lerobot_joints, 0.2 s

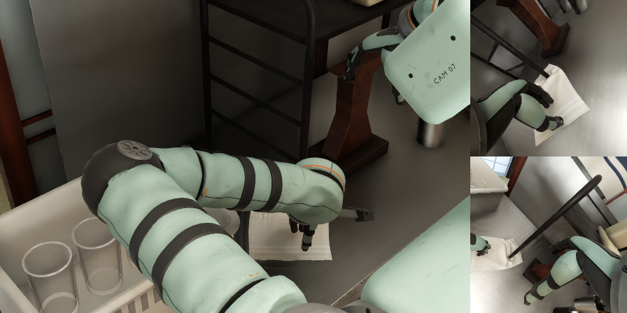R joints 73 99 -34 140 117 -98 95, 388 -261 1112, 0 0 -100, 100 0 0, 81, tips 13 -10 103, 18 89 104, 3 90 105. L joints 102 21 -96 110 66 -73 113, 389 -115 887, 1 0 -100, -81 59 -1, 29, tips 14 -18 105, 17 -60 105, 3 -60 105. Torso joints 230. Camera -101 474 1604, 60 -54 -59, -67 -74 -1
{"right_j1.pos": 73.1, "right_j2.pos": 99.2, "right_j3.pos": -33.8, "right_j4.pos": 139.6, "right_j5.pos": 117.2, "right_j6.pos": -97.7, "right_j7.pos": 95.3, "right_grip.pos": 100, "right_thumb_x.pos": 12.6, "right_thumb_y.pos": -10.3, "right_thumb_z.pos": 103.3, "right_index_x.pos": 17.8, "right_index_y.pos": 89.0, "right_index_z.pos": 104.3, "right_middle_x.pos": 3.4, "right_middle_y.pos": 89.6, "right_middle_z.pos": 105.3, "left_j1.pos": 102.4, "left_j2.pos": 21.4, "left_j3.pos": -96.5, "left_j4.pos": 110.4, "left_j5.pos": 65.5, "left_j6.pos": -73.2, "left_j7.pos": 112.6, "left_grip.pos": 36, "left_thumb_x.pos": 13.7, "left_thumb_y.pos": -18.2, "left_thumb_z.pos": 104.7, "left_index_x.pos": 17.0, "left_index_y.pos": -60.1, "left_index_z.pos": 104.7, "left_middle_x.pos": 3.4, "left_middle_y.pos": -59.9, "left_middle_z.pos": 104.9, "t1.pos": 230.4}

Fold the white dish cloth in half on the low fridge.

{"right_j1.pos": 73.2, "right_j2.pos": 99.2, "right_j3.pos": -33.8, "right_j4.pos": 139.7, "right_j5.pos": 117.3, "right_j6.pos": -97.7, "right_j7.pos": 95.3, "right_grip.pos": 100, "right_thumb_x.pos": 12.6, "right_thumb_y.pos": -10.3, "right_thumb_z.pos": 103.3, "right_index_x.pos": 17.8, "right_index_y.pos": 89.0, "right_index_z.pos": 104.3, "right_middle_x.pos": 3.4, "right_middle_y.pos": 89.6, "right_middle_z.pos": 105.3, "left_j1.pos": 101.7, "left_j2.pos": 21.1, "left_j3.pos": -96.8, "left_j4.pos": 110.3, "left_j5.pos": 64.6, "left_j6.pos": -73.2, "left_j7.pos": 113.0, "left_grip.pos": 35, "left_thumb_x.pos": 13.1, "left_thumb_y.pos": -19.0, "left_thumb_z.pos": 104.2, "left_index_x.pos": 17.6, "left_index_y.pos": -59.3, "left_index_z.pos": 105.7, "left_middle_x.pos": 3.4, "left_middle_y.pos": -60.0, "left_middle_z.pos": 104.9, "t1.pos": 230.4}
